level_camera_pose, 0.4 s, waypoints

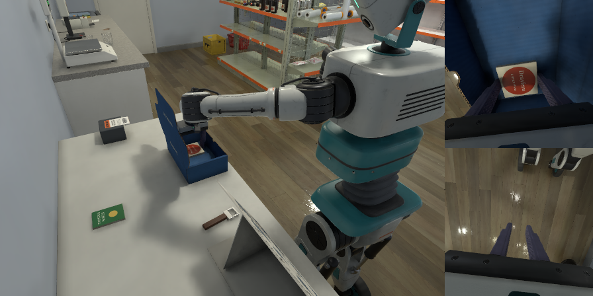R 435 594 1100, 1 100 -1, -92 1 -40, 34. L -150 722 1013, -10 98 19, -89 0 -45, 88. Base. Camera 1522, -1 58 81, 100 1 0
R609648525501600499408501460034 L462681503490598519411500455088 B500500500

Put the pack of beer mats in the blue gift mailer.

L462681503490598519411500455104
